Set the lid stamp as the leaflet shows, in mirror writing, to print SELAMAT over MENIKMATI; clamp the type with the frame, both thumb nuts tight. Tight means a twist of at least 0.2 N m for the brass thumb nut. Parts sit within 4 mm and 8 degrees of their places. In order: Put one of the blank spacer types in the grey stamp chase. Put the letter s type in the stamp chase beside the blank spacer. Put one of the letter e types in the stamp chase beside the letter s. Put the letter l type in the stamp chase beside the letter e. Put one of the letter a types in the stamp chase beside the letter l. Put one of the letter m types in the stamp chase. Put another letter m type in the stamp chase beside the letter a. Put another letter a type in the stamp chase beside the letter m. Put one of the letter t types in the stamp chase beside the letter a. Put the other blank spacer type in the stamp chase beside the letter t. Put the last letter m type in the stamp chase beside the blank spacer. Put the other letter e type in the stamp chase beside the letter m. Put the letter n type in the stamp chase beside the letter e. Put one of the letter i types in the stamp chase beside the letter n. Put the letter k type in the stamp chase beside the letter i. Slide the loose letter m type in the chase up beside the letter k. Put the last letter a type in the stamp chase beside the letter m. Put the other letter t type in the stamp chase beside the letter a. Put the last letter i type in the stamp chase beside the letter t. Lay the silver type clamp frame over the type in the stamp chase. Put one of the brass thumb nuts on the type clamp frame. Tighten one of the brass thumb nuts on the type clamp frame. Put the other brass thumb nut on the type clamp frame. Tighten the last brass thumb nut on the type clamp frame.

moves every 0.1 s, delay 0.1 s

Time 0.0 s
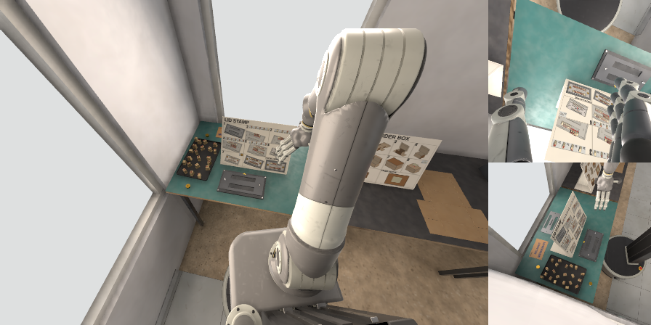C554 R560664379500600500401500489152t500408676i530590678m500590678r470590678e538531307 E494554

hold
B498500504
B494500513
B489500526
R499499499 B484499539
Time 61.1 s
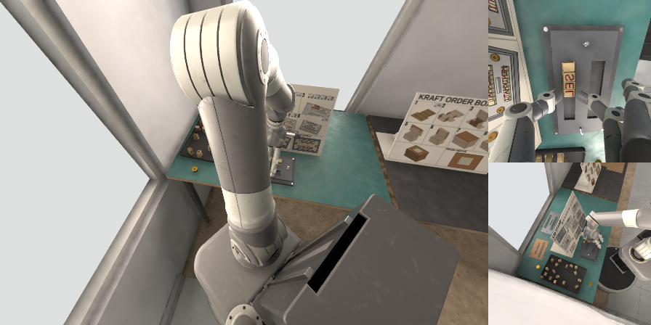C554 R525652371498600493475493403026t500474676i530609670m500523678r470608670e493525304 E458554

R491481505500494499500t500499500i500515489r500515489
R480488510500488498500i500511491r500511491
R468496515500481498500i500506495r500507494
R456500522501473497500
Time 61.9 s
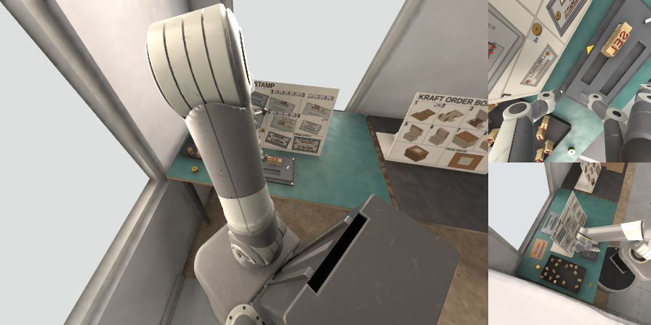C554 R493648387509600500544496410028t500473676i530622660m500524678r470624657e484527303 E458554

R445501526504466499500
R453502523504471500500
R463502518503478500500
R477505512502485500500
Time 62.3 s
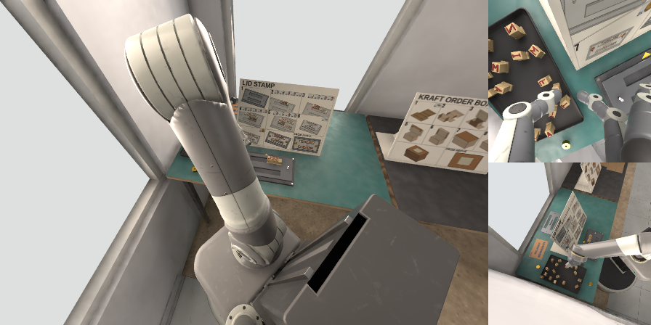C554 R471649397509599509578498438028t500473676i530622659m500524678r470624657e476530307 E458554

R488507507502492501500
R496504503
R499501500501499501500
hold
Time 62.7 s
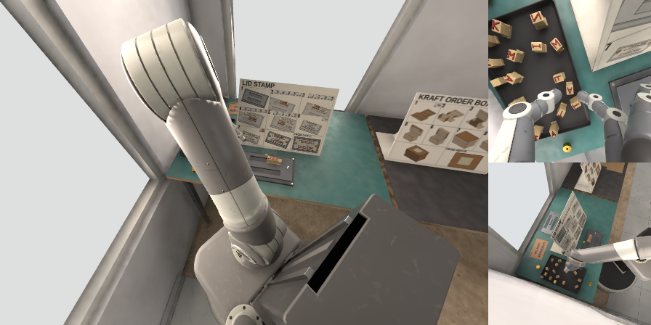C554 R468651399508599511583500444028t500473676i530622659m500524678r470624657e475531308 E458554

hold
hold
R501502500494500504500t500501500i500502498m500497499
R501504500488500508500t500504499i500501499m500492498r500497503
R501507501491500507500t500501500i500503498m500497499r500500501
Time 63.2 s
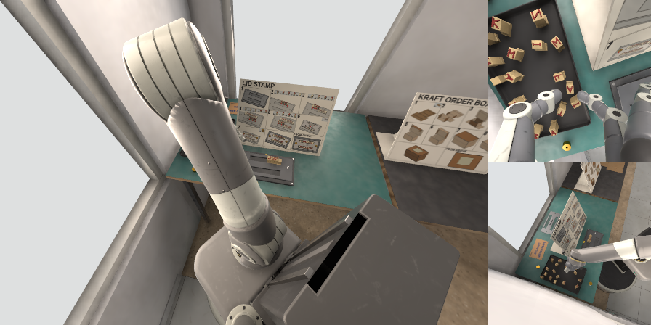C554 R468652398502600503583499444024t500474676i530621660m500522678r470624657e475532312 E458554

R500509500t500505499i500501499m500493498r500497503
R500511499t500501500i500503497m500503501r500501499
R500513500
R500511500r500504496
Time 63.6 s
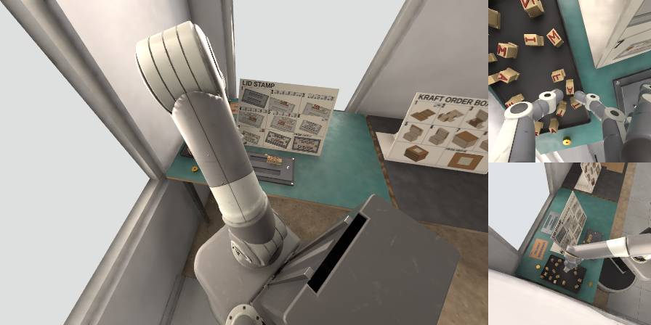C554 R468656398500600500583500444019t500476675i530623658m500519677r470621660e475534316 E458554

R500507500
Rr500504496
R501501500r500505496
hold
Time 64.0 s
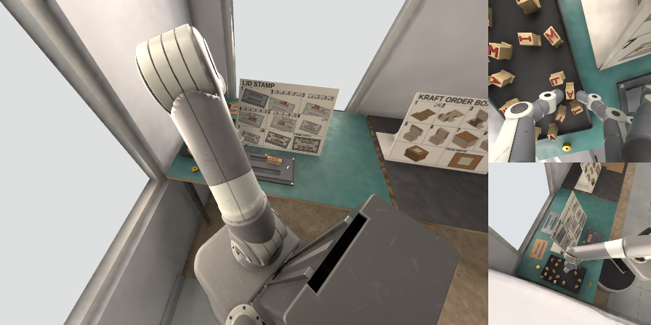C554 R468659398500600500583500444022t500476675i530624657m500522678r470622660e474535316 E458554

R500500500r500503497
Rt500503500m500496500
Rt500504500m500495500
R500500500m500495500
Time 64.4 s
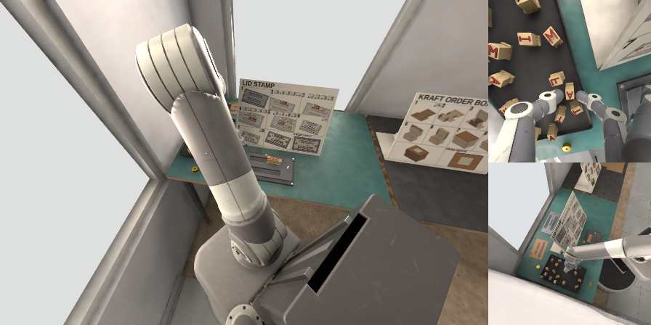C554 R468659398500600500583500444020t500477675i530624657m500520678r470625657e474535316 E458554

Rt500504501m500495500
Rt500504501m500495500
R500499500t500499500m500499499
R500497500t500503498i500498502m500494497r500497502
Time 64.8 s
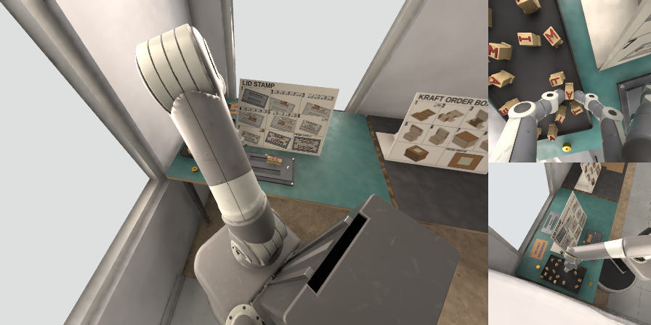C554 R468659398500600500583500444013t500480676i530624657m500517679r470625657e474535316 E458554

R500491500t500507497i500493506m500488495r500493506
R500483500t500509496m500486494r500493506
R500476499500499500500i500492506m500487495r500492506
R500473497500496500500t500509497i500492506m500487495r500492506
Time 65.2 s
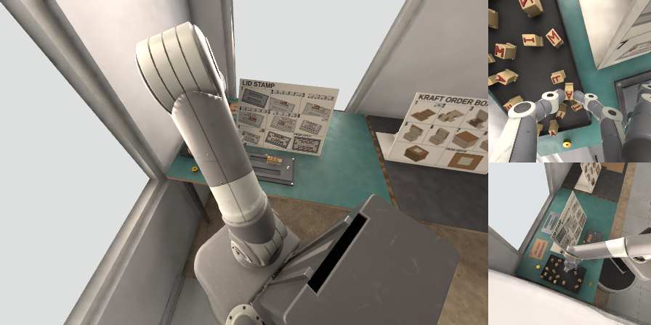C554 R468653398500600500583500444011t500481675i530619662m500515677r470619662e476533313 E458554

R501481490500489499500i500492506r500492506
R502491482500481499500i500492505r500492505
R504497474500470499500i500492505r500492505
R506499468501460499500i500492505r500492505
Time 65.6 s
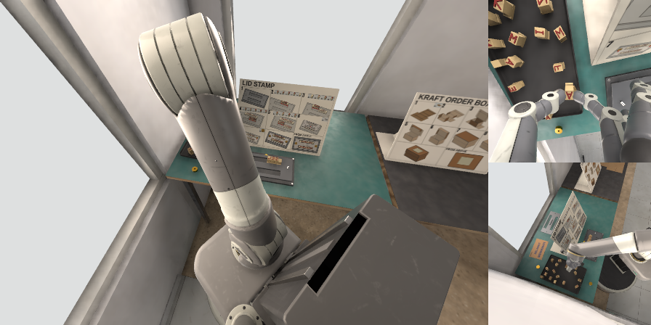C554 R469646393500600501594500465011t500481675i530609669m500515677r470609669e483528306 E458554

R508499466502454500500i500492505r500492505
R510499467501451500500i500492504r500492504
R513500471501451500500
R515500475501452500500r500495502
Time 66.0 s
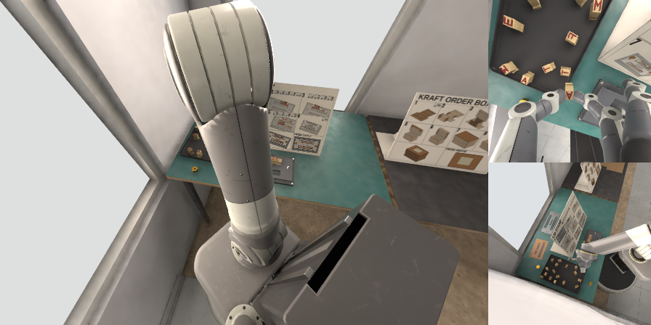C554 R474646377499600504590499544011t500481675i530598675m500515677r470598675e496523294 E458554

R516500479501454500500i500496501r500496502
R516500484501456500500
R517500487500459501500
R519500491500460501500
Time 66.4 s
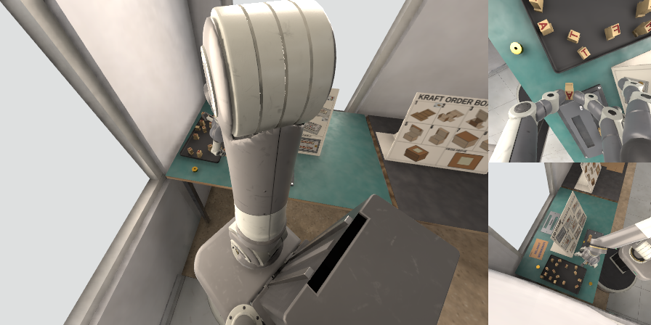C554 R480646370496600504549498587011t500481675i530594676m500515677r470595676e505521287 E458554

R519500493500461501500
R519500495500463501500
R520500497499464501500
R520500500499464500500
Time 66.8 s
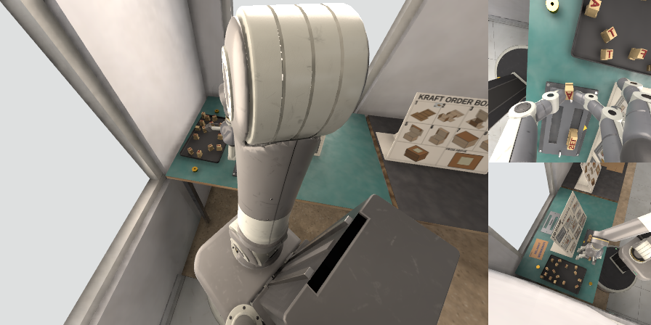C554 R489646367491600500485498599011t500481675i530594676m500515677r470594677e507521286 E458554

R521500503500464500500
R522500504500465501500
R523500505499465501500
R524500507499465501500
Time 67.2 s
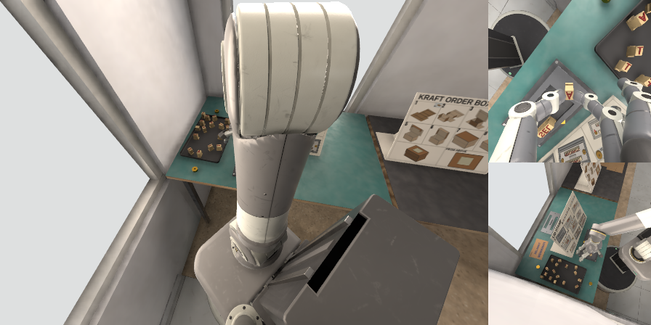C554 R498646368491600496441498581011t500481675i530594676m500515677r470594677e505521290 E458554

R525500509499466501500
R524501510499467500500
R523502511499468500500
R519506510499474500500
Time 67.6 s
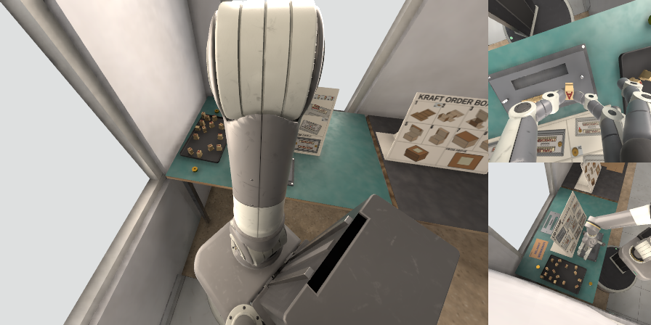C554 R508646372493599490409498541011t500481675i530594676m500515677r470594677e502523298 E458554

R513513507500484500500
R507517504500492500500
R502516501
R500511500
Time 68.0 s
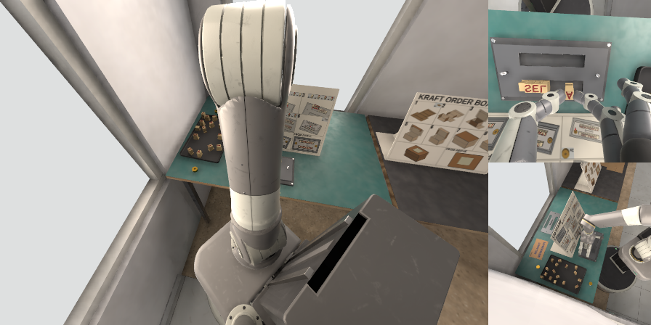C554 R514652374495599488402497520011t500481675i530594676m500515677r470594677e499525306 E458554

R500505499
hold
hold
hold
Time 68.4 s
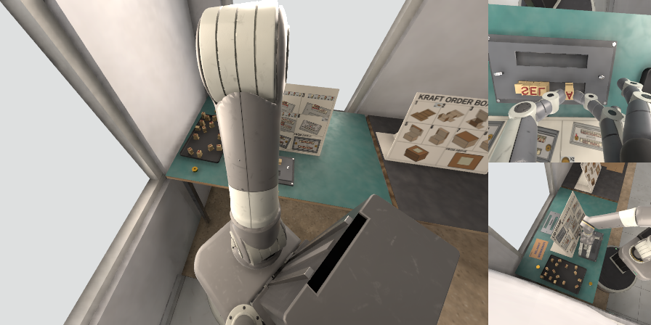C554 R514654374495599488402498520011t500481675i530594676m500515677r470594677e498525306 E458554

hold
R499501501501501499500
R499503501502503499500
R499504501
R500504501501501500500
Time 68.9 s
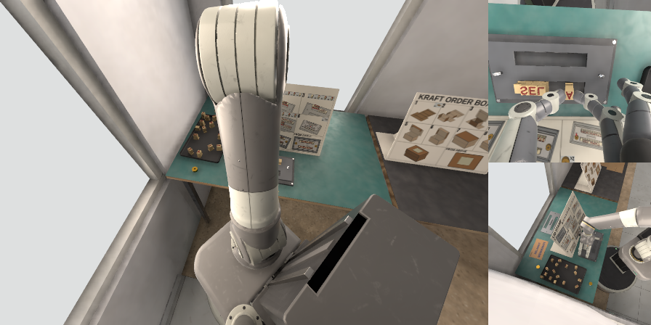C554 R513655375496599490403498522011t500481675i530594676m500515677r470594677e498525306 E458554

R500504499503500500500
R500503497506500499500
R500502497507500499500
R499502498507500499500
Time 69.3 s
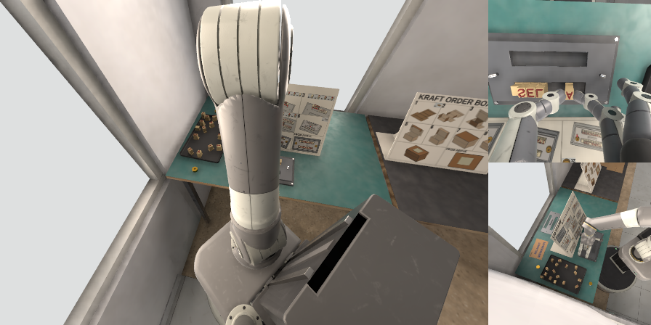C554 R513657374497600497403497522011t500481675i530594676m500515677r470594677e500524302 E458554

R499502499505500499500
R499501499503500499500
hold
hold
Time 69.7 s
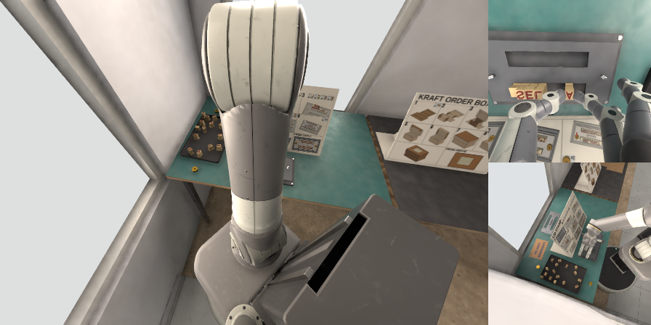C554 R513657374498600502403497522011t500481675i530594676m500515677r470594677e501523299 E458554

hold
Rt500504498m500494498
R501501500t500501500m500499500
R501500500t500498500m500501500
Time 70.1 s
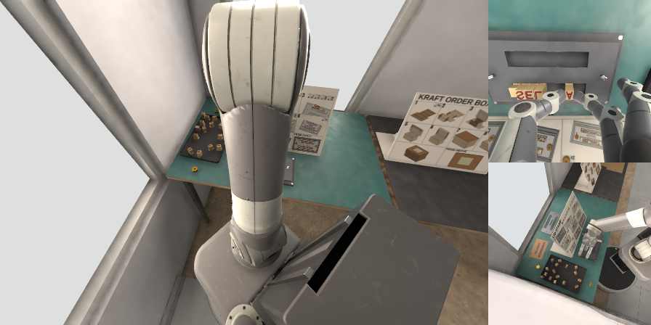C554 R513657374498600502403497522012t500481675i530594676m500516678r470594677e501523299 E458554

R500499500t500497500m500503500
R500499500t500496500m500503500
R500497500i500502499m500503500r500502499
R500490500i500511495m500503500r500511494
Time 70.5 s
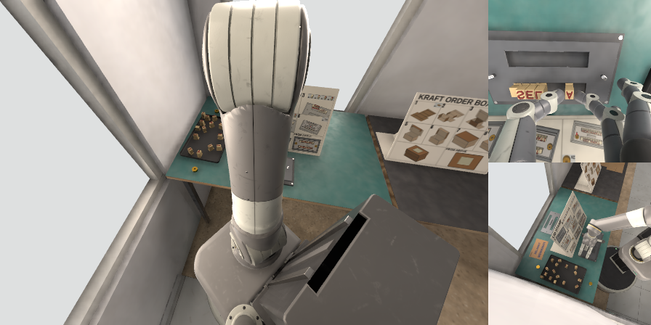C554 R513657374498600502403497522018t500478675i530594676m500519678r470594677e502523298 E458554

R499483500i500520489r500517491
R494481502500503500500t500499500r500517490
R487482505501507500500i500515490m500501500r500516489
R475490509502513499500i500511492r500514489
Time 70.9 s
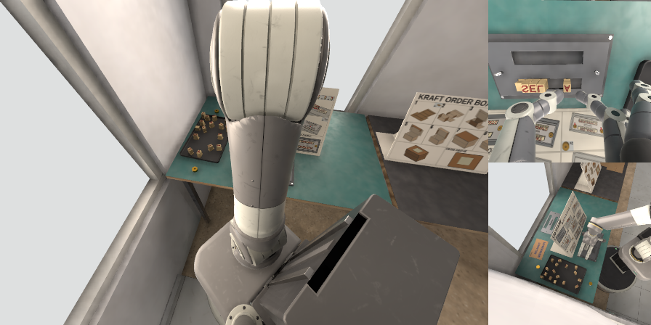C554 R510649375498600504404497527021t500476676i530614665m500521678r470613666e504522293 E458554

R463497514504519499500i500509493r500511492
R456500519505523498500i500507495r500507495
R453500522506526498500
R454500527506528498500
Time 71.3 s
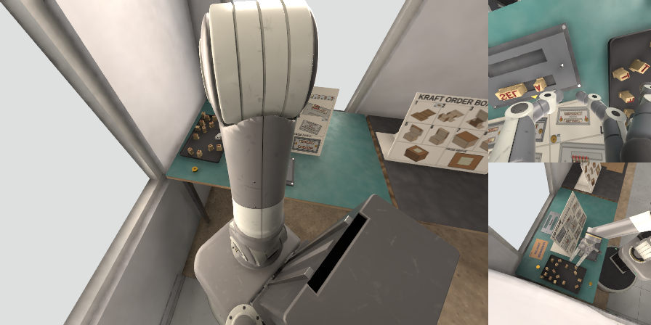C554 R489648384504599511422496562022t500476676i530624657m500522678r470624658e499523295 E458554

R456500536506530497500
R460500544506532495500r500501499
R470500554505534494500e453523540
R482501560505533495500e463528548
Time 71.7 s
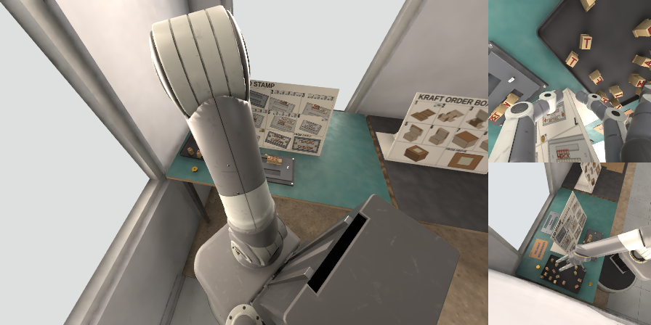C554 R475648406519597513462495592022t500476676i530624657m500522678r470623659e480530310 E458554

R495503555504526496500r500502498e474529545
R503503544503518497500
R505505529502511498500
R505507516501505499500
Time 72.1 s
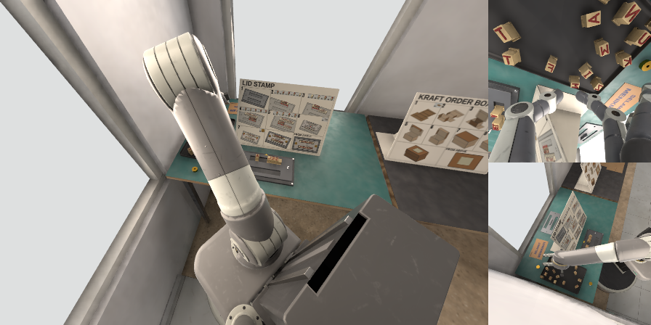C554 R475650421526596509485494599022t500476676i530624657m500522678r470623659e470542326 E458554

R504504506
R501500501501500500500
hold
hold
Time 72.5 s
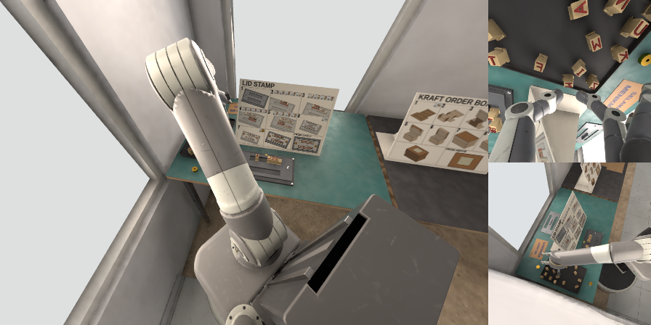C554 R475651423527596510487494599022t500476676i530624657m500522678r470623659e470543328 E458554

hold
R500501499500500504500t500497500m500503500
R500502499500501508500
R501502499500501510500
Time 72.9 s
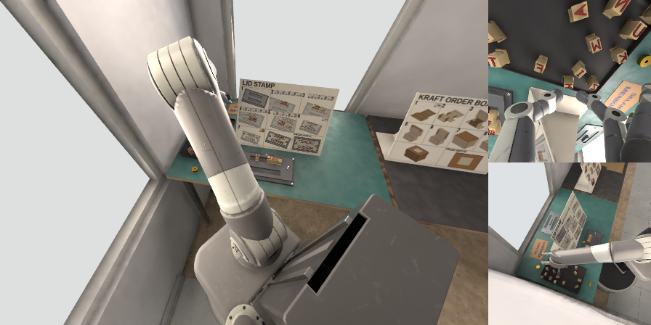C554 R475651423521597510488493599026t500474676i530624657m500524678r470623659e472542328 E458554

R500503499500500509500
R499505499500500505500
R499508500500500502500
R500512500
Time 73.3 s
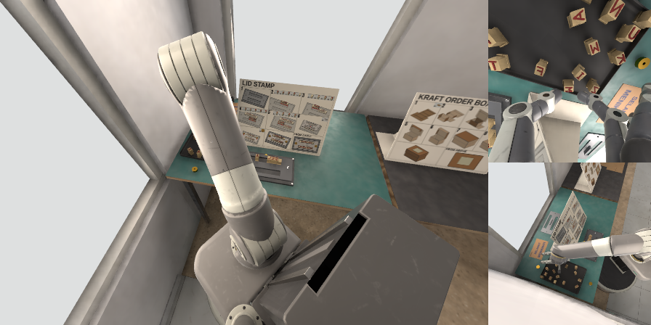C554 R475654423513599510488492599028t500473676i530624657m500525678r470623659e475541329 E458554

R500513500
R500511500
R500508499
hold
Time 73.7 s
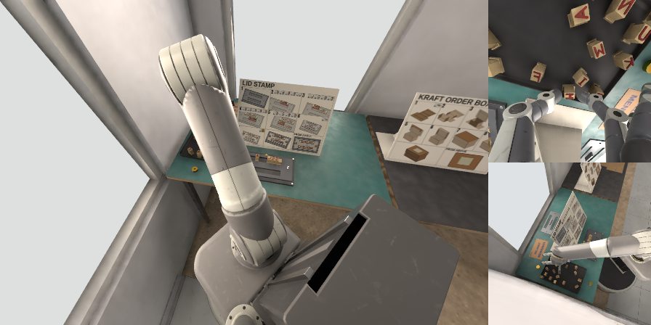C554 R475659422513599509488492599028t500473676i530624657m500525678r470623659e475542330 E458554

R500501500
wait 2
Rt500504500m500496500r500502498
R500500500m500495500
Rt500504500m500495500
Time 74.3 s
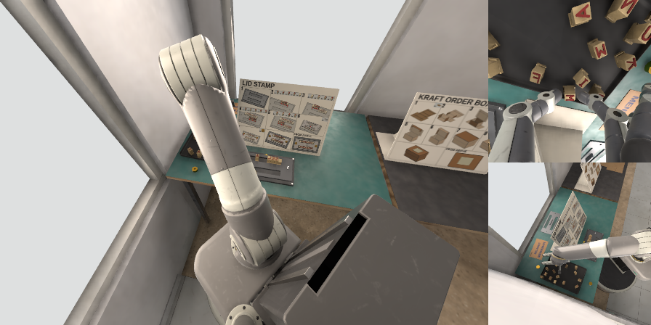C554 R475659423513599509488492599025t500475676i530624657m500523678r470622659e475542330 E458554

Rt500504500m500495500
R500499500t500504500m500495500
R500497500t500504500m500495500
R500490500t500502499i500499501m500495498r500502498
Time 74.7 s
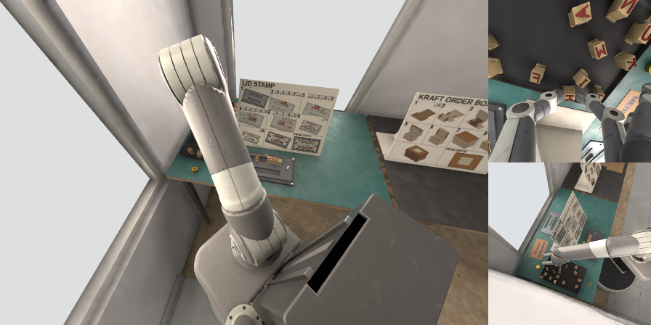C554 R475659423513599509488492599017t500478676i530624657m500519679r470622660e475542330 E458554

R500482500t500505498i500495504m500490496r500499501
R500475499t500509496i500493506m500485493r500495504
R499473495499501500500i500493506m500487494r500492506
R496481486499502500500t500510497i500492506m500486495r500491507
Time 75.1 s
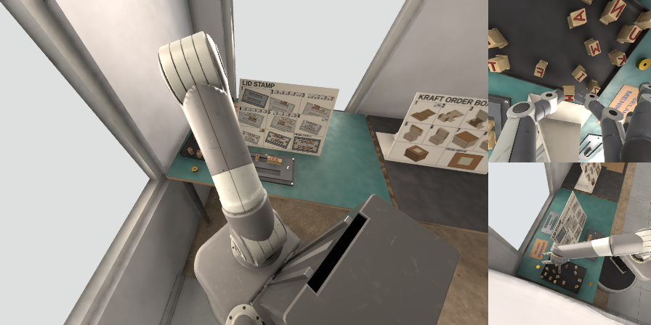C554 R475650422513599510488492599015t500479675i530619662m500517678r470618663e477539326 E458554

R492491475500503500500i500492506r500492506
R488497460500505500500i500492506r500492505
R487499449499506500500i500492505r500496502
R489500440499507500500m500485494r500497502
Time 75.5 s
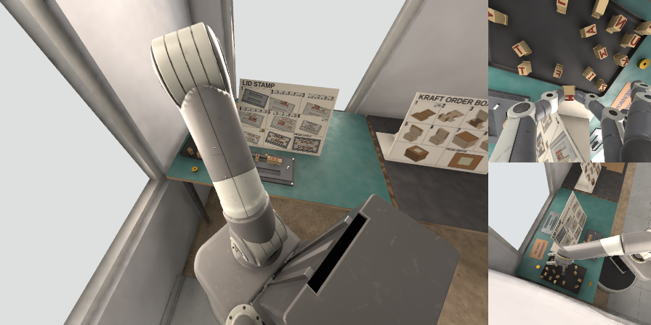C554 R471646408513599509495492600015t500479676i530611668m500517678r470608670e479532314 E458554

R494500435499508499500i500497502r500494503
R504499434499508499500i500495503
R514500436499508500500r500496502
R528500443499508500500i500497501r500496502
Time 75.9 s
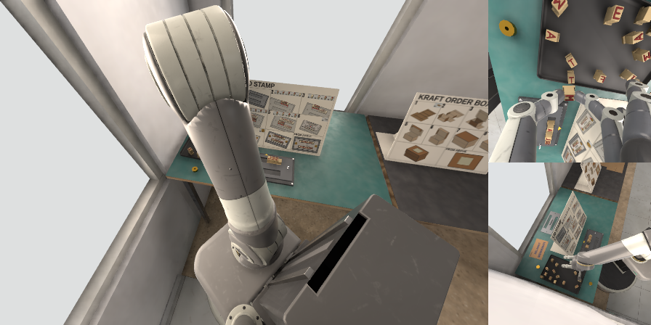C554 R470646380514599507506492599015t500479676i530604672m500517678r470601673e492523295 E458554

R538500451498508500500i500499501r500496502
R538501463498506500500i500498501
R534503475499505499500
R523509485i500501499r500497501
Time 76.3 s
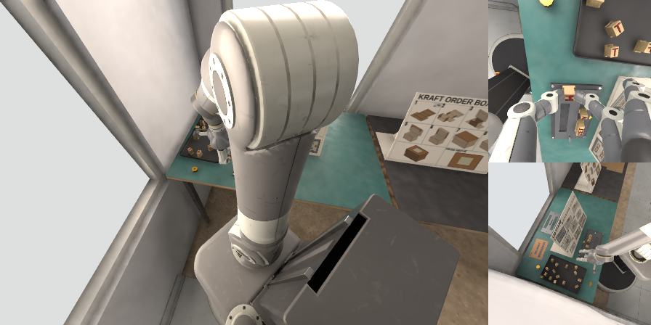C554 R487647360514599506517492598015t500479676i530600675m500517678r470598675e510521283 E458554

R514515493i500500499
R506517498i500499500
R502514500499501500500i500497501r500499500
R501507500i500495502
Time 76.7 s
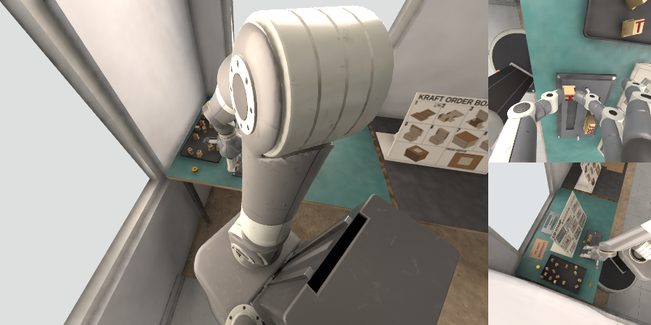C554 R491653358515599504518493598015t500479676i530600674m500517678r470595676e507521285 E458554

R501502500
hold
R500500500
hold
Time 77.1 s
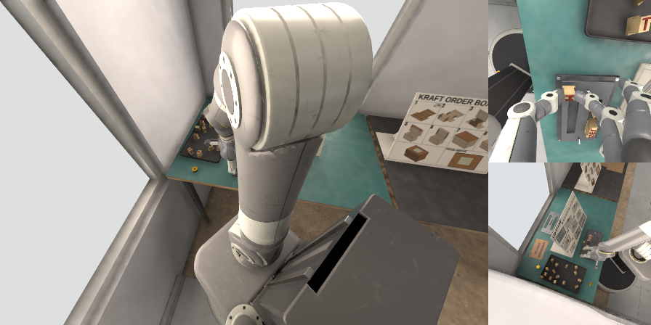C554 R491654358515599504519493598015t500479676i530596676m500517678r470594676e507521285 E458554

hold
R500502500500500498500
R500504500501500497500
R500504500
R501502500500500499500
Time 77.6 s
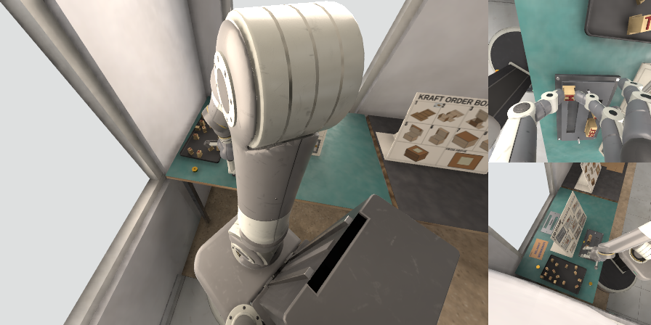C554 R491655358517598505518492598015t500479676i530595676m500517678r470594676e506521286 E458554

R501501500
hold
hold
R500501500t500507497m500489496
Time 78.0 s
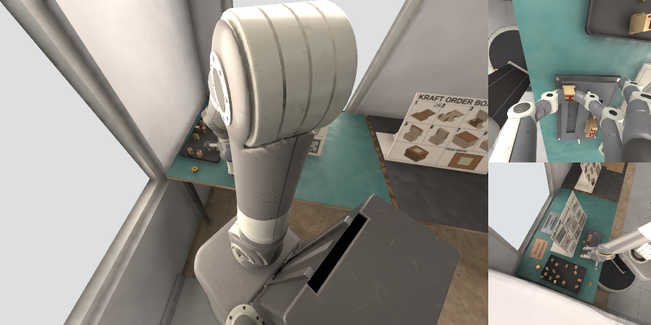C554 R491656358518598505518492598015t500479676i530595676m500517678r470594676e505521286 E458554

Rt500502499m500496499
Rt500499500m500501500
Rt500498500m500502500
R500499500t500497500m500503500
R500497500t500495500m500504500
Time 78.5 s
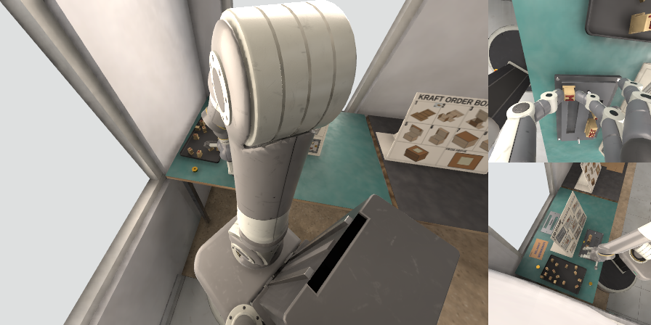C554 R491656358518598505518492598019t500477676i530595676m500520678r470594676e505521286 E458554

R500491500t500495500i500514493m500505500r500514493
R499486501500499500500t500497500i500520489r500517491
R495484506500494501500i500520488m500502500r500521488
R490487512500487501500i500514490r500517488
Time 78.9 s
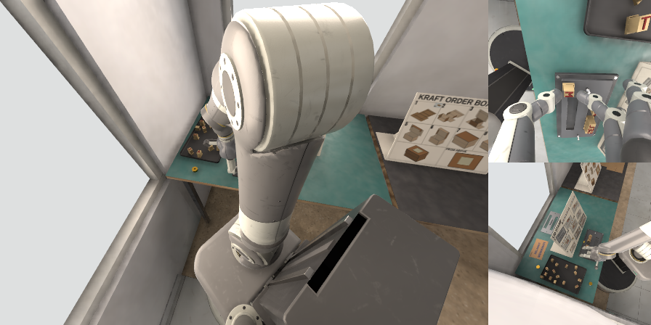C554 R491651358517598505517492598028t500473676i530610668m500524678r470608670e508521284 E458554

R483492521500477501500i500510491r500513490
R478498529500468502500i500507494r500506495
R477500533499465502500i500505496r500505496
R478500533499466502500r500504496
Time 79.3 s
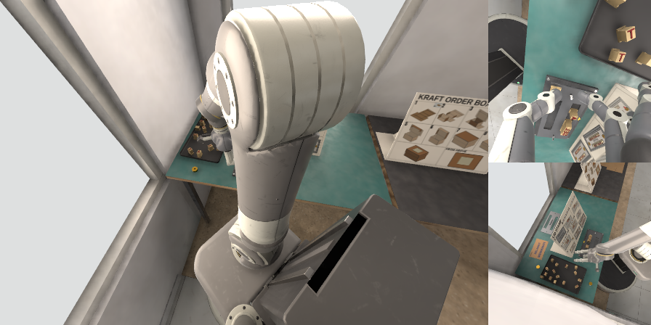C554 R483648369512599510478492597028t500473676i530623658m500525678r470622660e502521289 E458554

R479500533500466502500i500501499
R480500532499466502500r500503497
R482500532499466502500r500505496
R482500533499466503500i500503497
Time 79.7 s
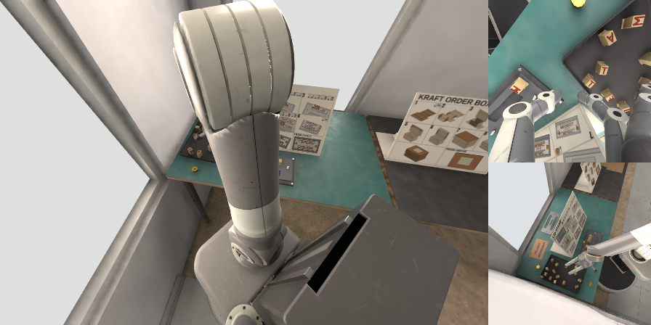C554 R473648383504599512432494573028t500473676i530622659m500525678r470621660e492524298 E458554

R483500533499466503500r500503497
R483500534498465502500
R484500535498465501500
R484501537498463501500
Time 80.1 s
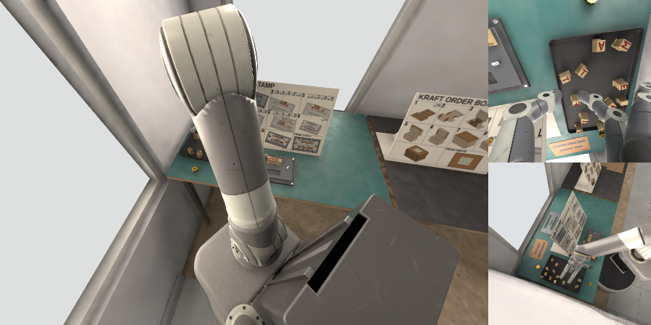C554 R465648398496600508404493528028t500473676i530622659m500525678r470625656e486529311 E458554

R485500538498462501500
R485500540498460501500
R485500542498457500500
R486501540499459499500e493528540
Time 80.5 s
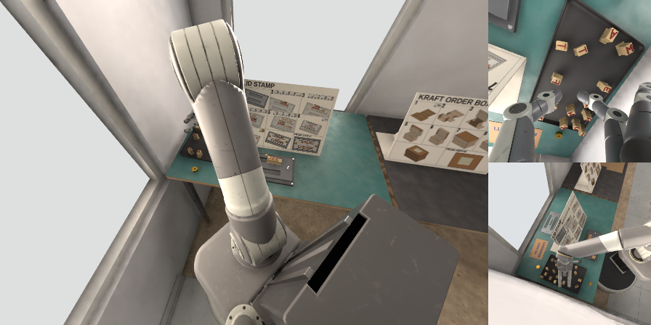C554 R457648417493600499409493460028t500473676i530622659m500525678r470625656e483539330 E458554

R489503535499465499500r500499501e493527534
R492504526499473500500
R496506517500483500500
R498506508501491500500
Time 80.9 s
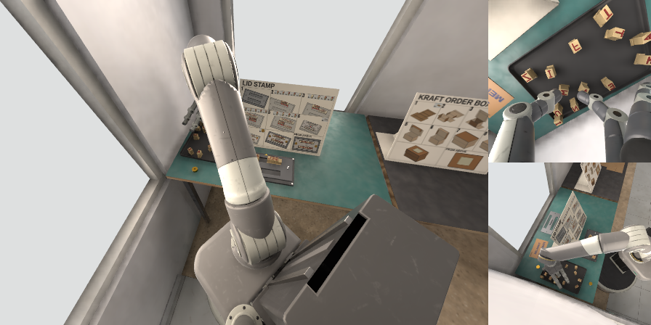C554 R453650429495600494433492426028t500473676i530622659m500525678r470624657e480550342 E458554

R499503502
hold
hold
hold
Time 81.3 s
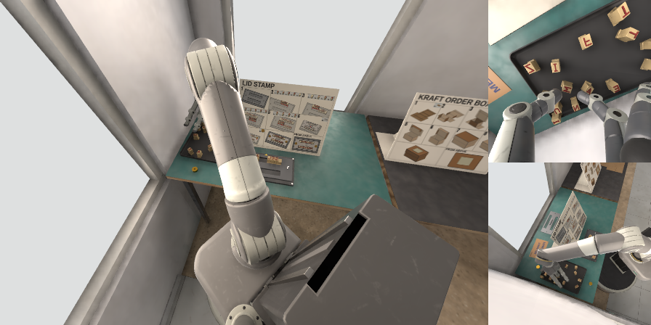C554 R453651429495600495435493424028t500473676i530622659m500525678r470624657e481550343 E458554

hold
R500502502
R501505504500501500500
R501508503
R500509501
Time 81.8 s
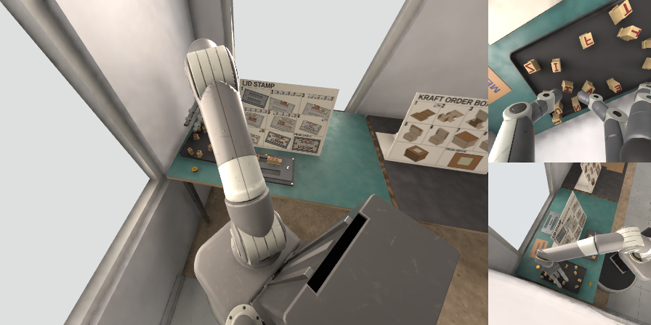C554 R453652431495600495434493425028t500473676i530622659m500525678r470624657e480551344 E458554

R499511500
R500512500
R500511500
R500508499
